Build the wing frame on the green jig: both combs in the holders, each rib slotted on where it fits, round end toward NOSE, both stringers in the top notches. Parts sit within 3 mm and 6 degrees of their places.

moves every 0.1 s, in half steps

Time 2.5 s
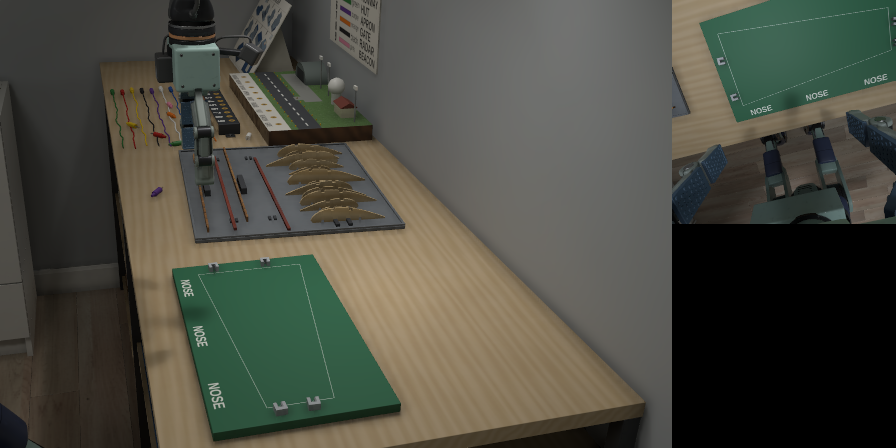C525 R453608532500600500528500404138e368525514

hold
B500501500
B500504500
B501509500
B501513500
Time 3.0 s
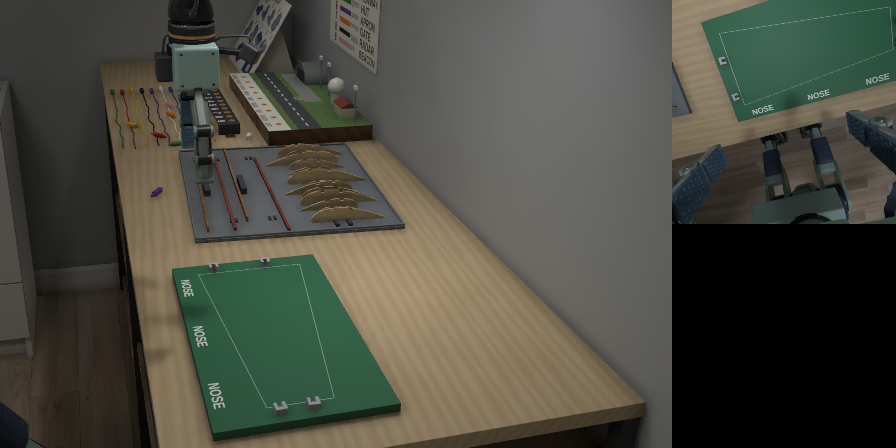C525 R452608534500600500528500404138e367525515

B502517500
B502521500
B502524500
B502528500
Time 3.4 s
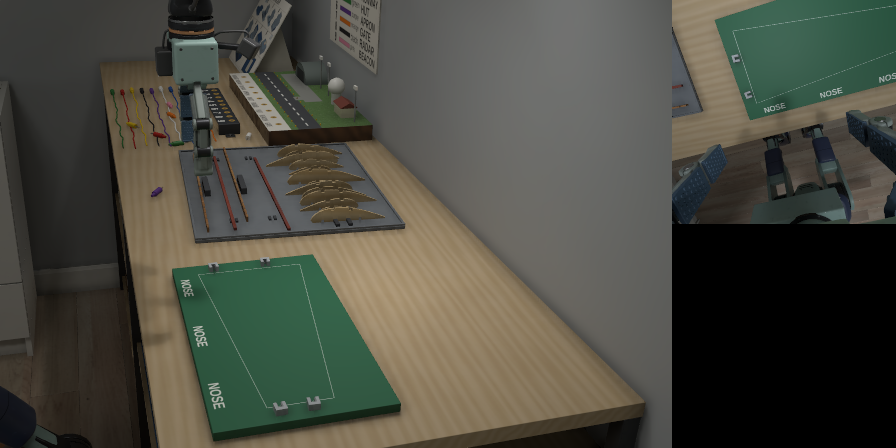C525 R451608543500600500528500404138e366525524

B502531500
B503533500
B503534500
B503537500
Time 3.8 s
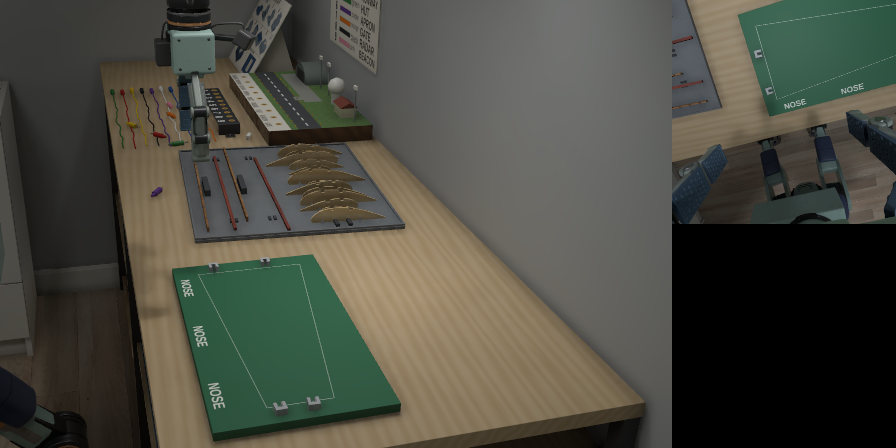C525 R448608556500600500528500404138e363525538

B503537501
B503538501
B503538500
B503538500
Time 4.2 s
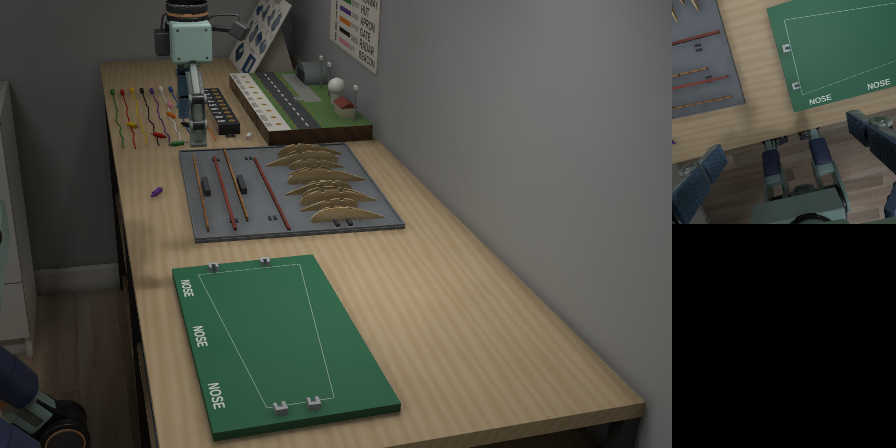C525 R445608571500600500528500404138e359525554

B504537500
B503535500
B503533500
B503531500
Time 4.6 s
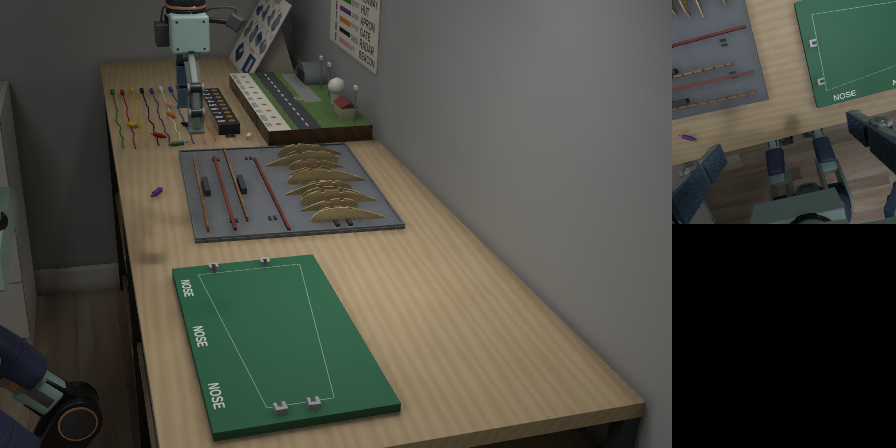C525 R441608588500600500528500404138e356525569

B503528500
B502526500
B501522500
B501518500
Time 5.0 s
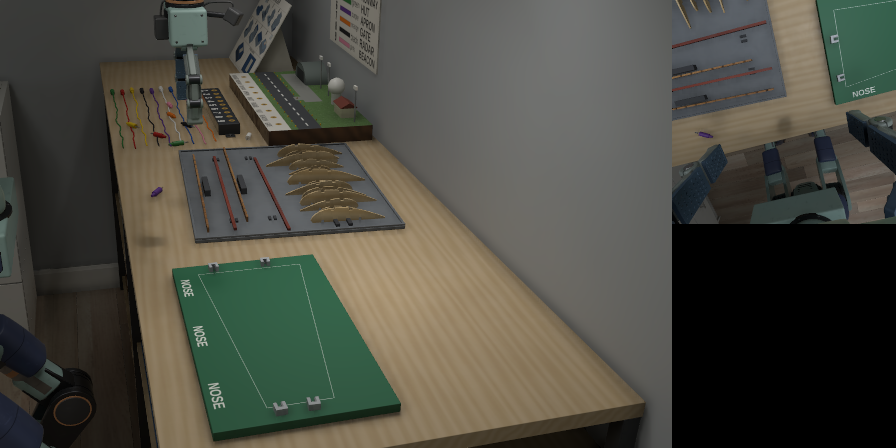C525 R439608599500600500528500404138e354525580

B501514500
B501510500
B501505500
hold
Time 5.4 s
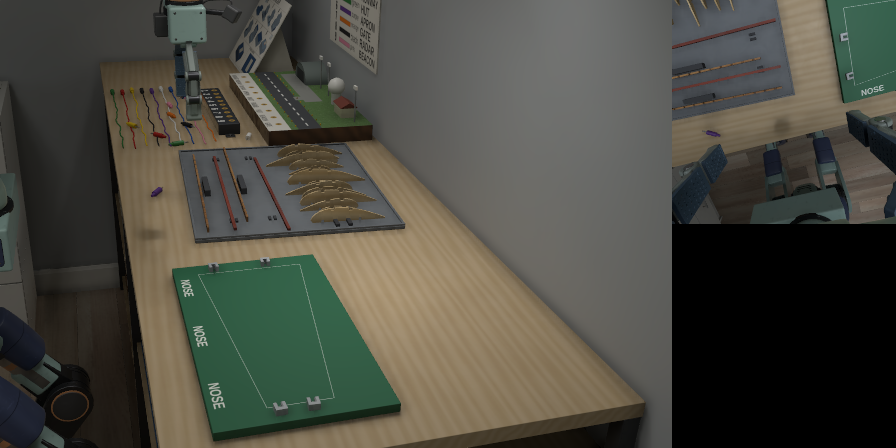C525 R438608604500600500528500404138e353525585

hold
hold
hold
R500508509500508500460
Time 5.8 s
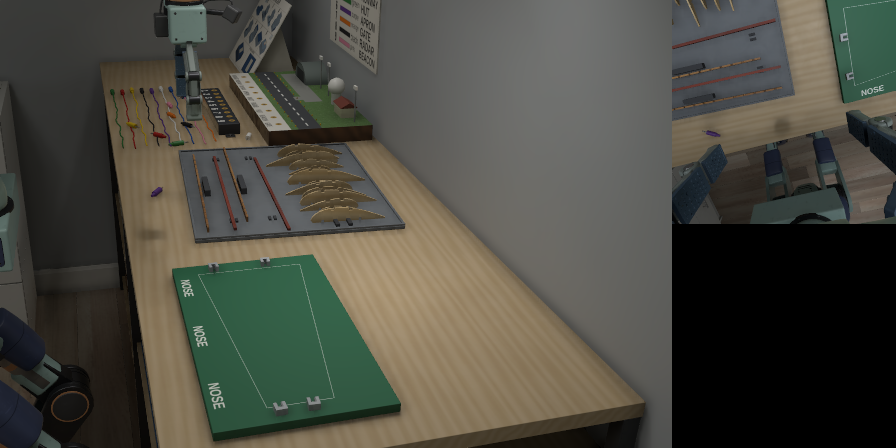C525 R438608603500600500528500404138e353525585

R500516520500516500460
R501528531500526500460
R503536537500536500460
R501548540500548500460
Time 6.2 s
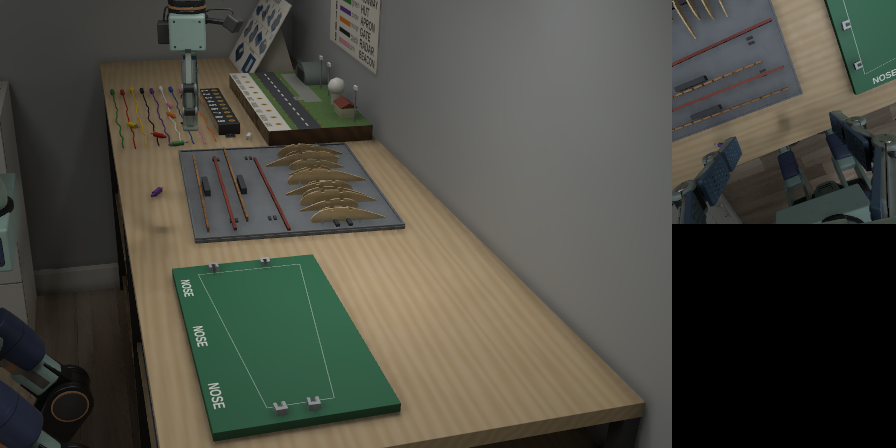C525 R438613609500600500509500400102e356525587

R502556543500556500460
R502560545500560500460
R501562540500562500460
R502560538501562498460
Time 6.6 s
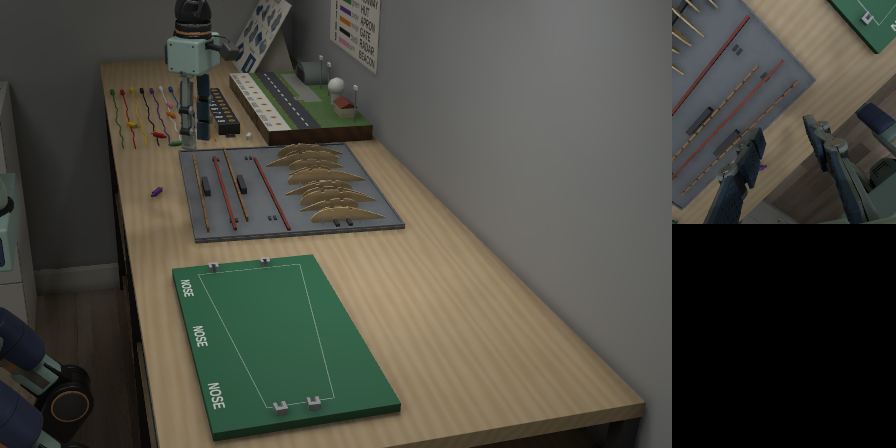C525 R439627619499600499465499406044e361526591

R500558538501562498468
R501562540501564498500
R501562540501562498500
R501564542502562501500
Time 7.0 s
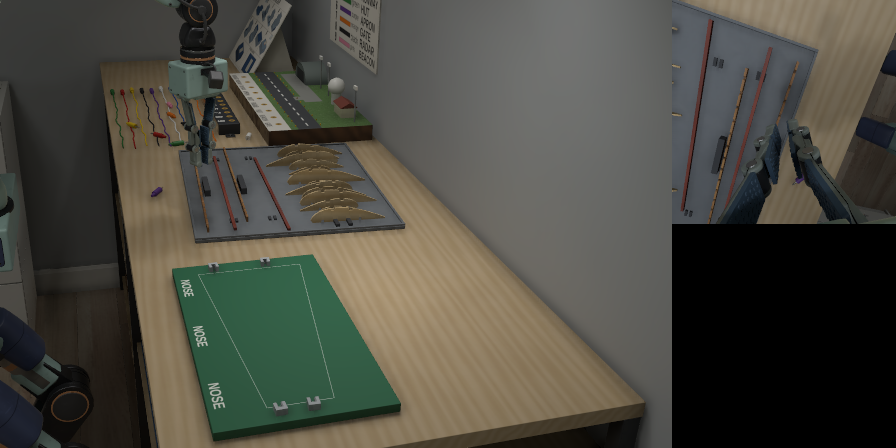C525 R439640627500600499427500432012e368529598

R501562542502560501500
R502562543501556498500
R501560542501548498500
R500554533501534498500
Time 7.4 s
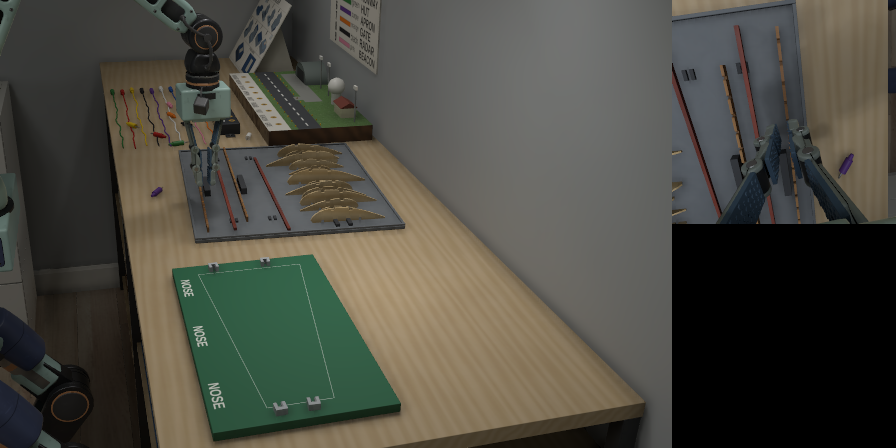C525 R439654637499600500405499468012e375533607

R503546523501520498500
R500534513500510500500
R499524506
R500510500
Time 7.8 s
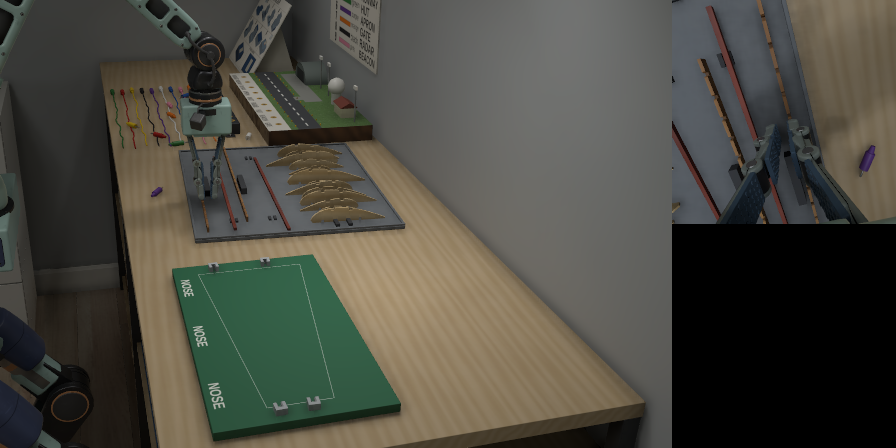C525 R440662640500600499403499478012e378537611

hold
R500502500
hold
R500500500
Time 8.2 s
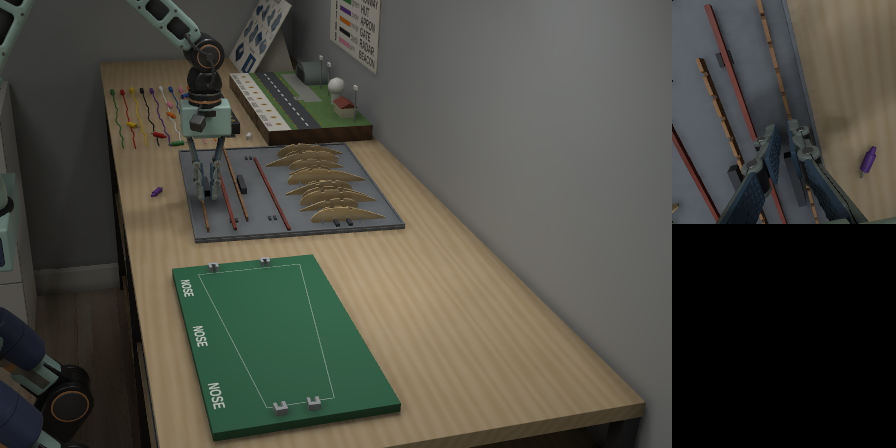C525 R440662640500600500403500478012e378537611

R500488500
R500470500
R499448502
R497432501
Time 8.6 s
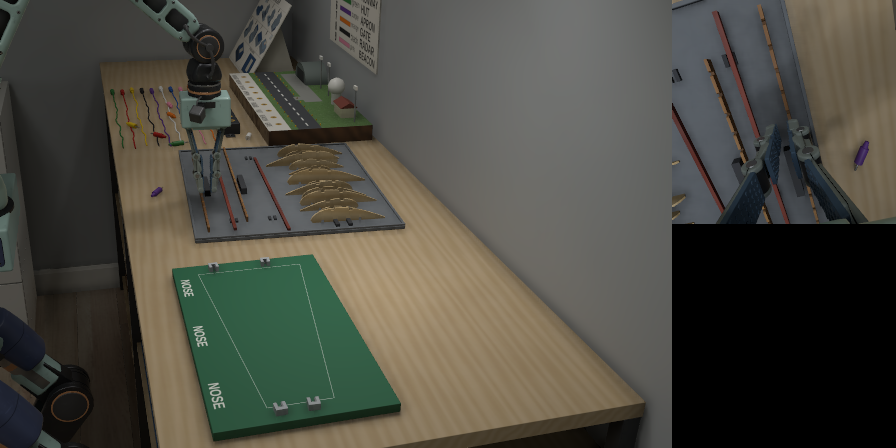C525 R440656640500600500403500477012e375535609

R497414503
R497400505500502500500
R495394506
R492410507
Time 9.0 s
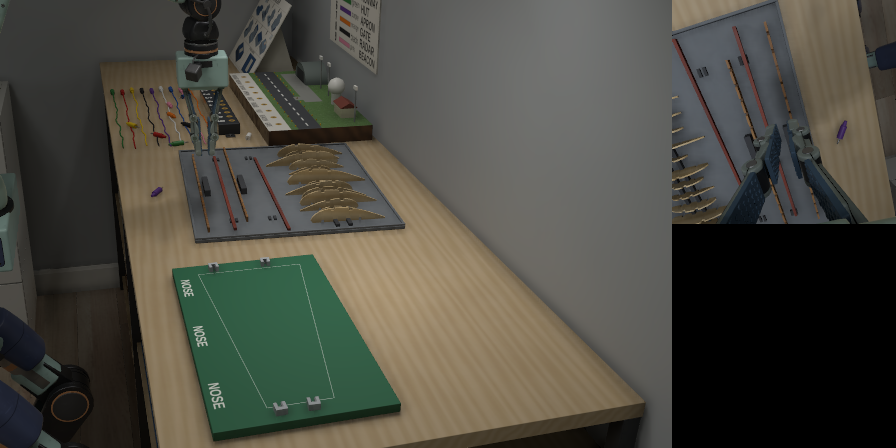C525 R439635641500600500402500478012e367530603

R491482509500500500500
R491564511
R491604509
R496596505
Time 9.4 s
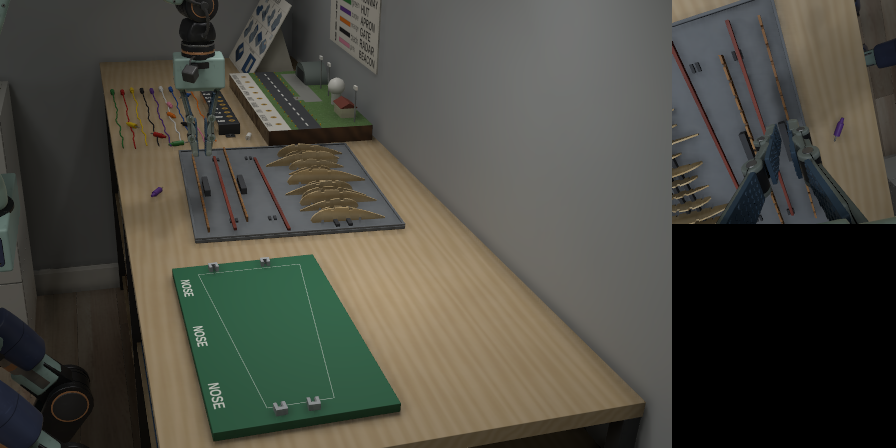C525 R437642643500600500402500478012e369531605

R496578500501502498500
R497562501
R497542501
R500528500
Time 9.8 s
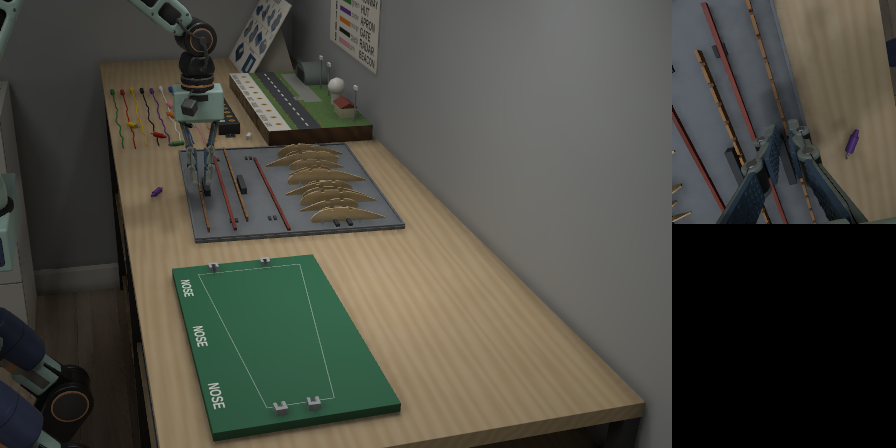C525 R436656643501600500402501479012e374534610

R500512500
hold
hold
R497508501502498501500
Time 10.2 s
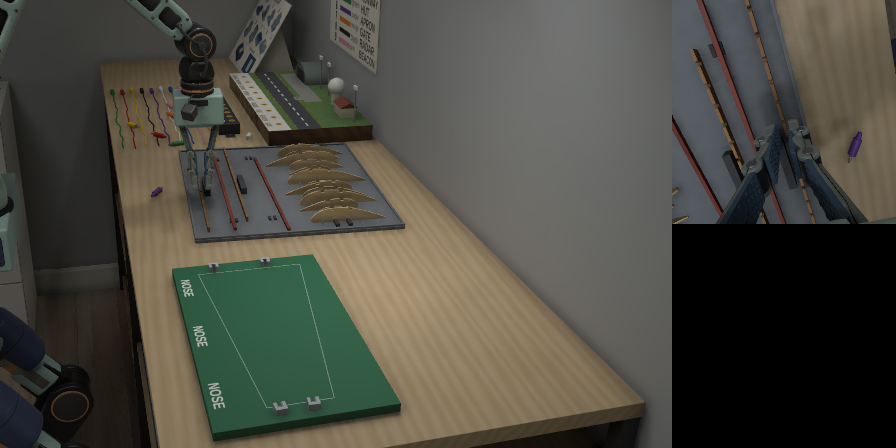C525 R436658643501600501402501479012e374534610

R497516501503498499500
R500522500501498498500
R500522500
R500520500
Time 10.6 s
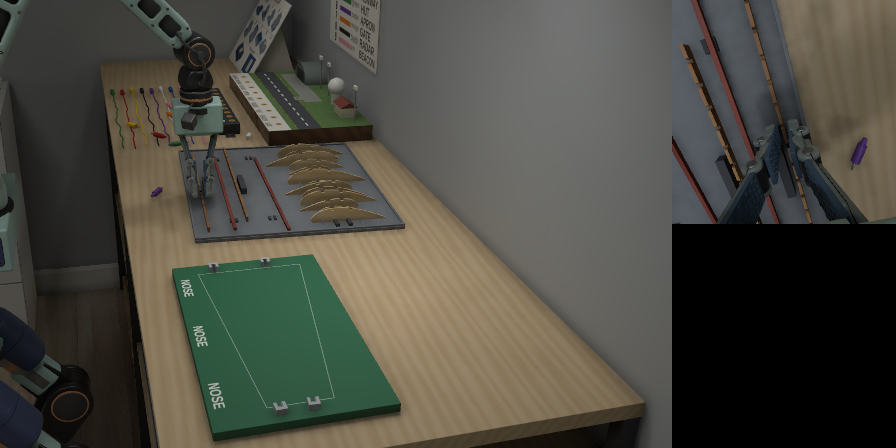C525 R436662644502600501403502478012e376535611

R501514498
R501508498
hold
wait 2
R500500500500500500488
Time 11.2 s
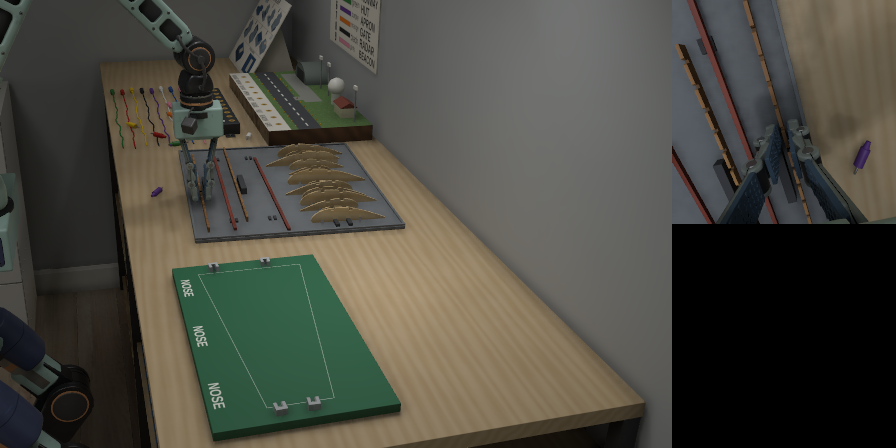C525 R436664643502600501403502478012e377536612

hold
hold
hold
hold
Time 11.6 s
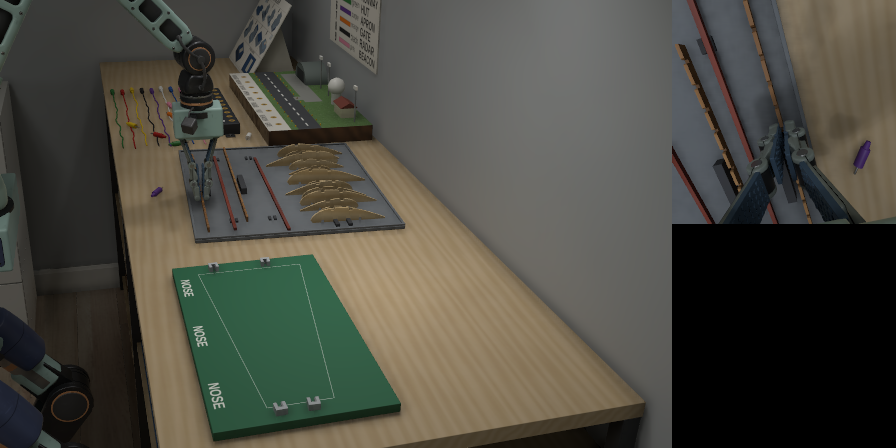C525 R436664643502600501403502478003e377536612

hold
R500492500
R500480500
R503464493
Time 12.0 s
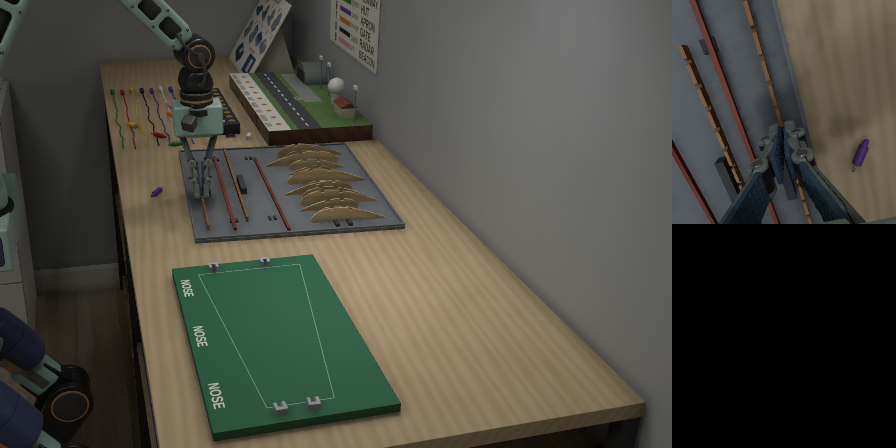C525 R436662643502600501403502478003e376535611

R506452478
R513448458
R520456432
R526464411499498502500
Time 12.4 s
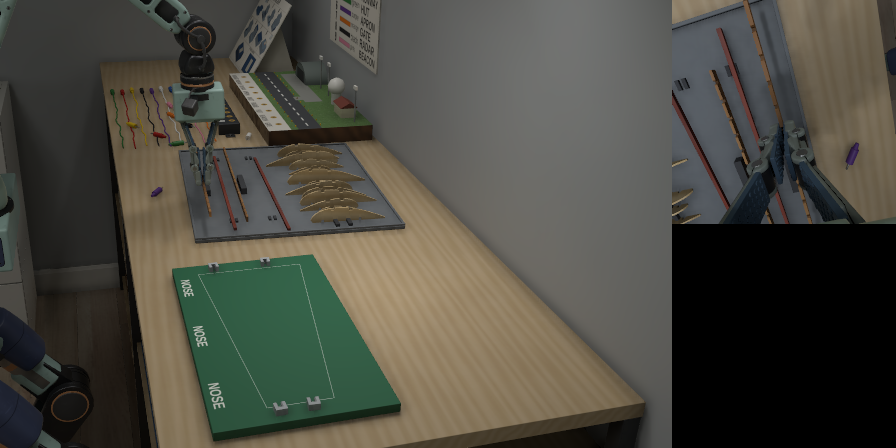C525 R439652634502600501403502478003e371532604

R526474400
R526480400500498500500
R528482401500498500500
R530484397499498502500
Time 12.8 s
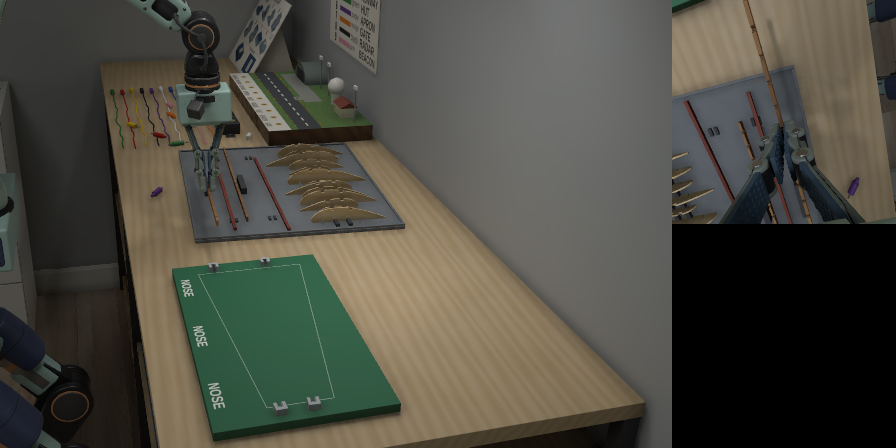C525 R444647613501600502403502476003e371530596

R531486398499498502500
R530488397500496500500
R530488397
R528490396498498499500
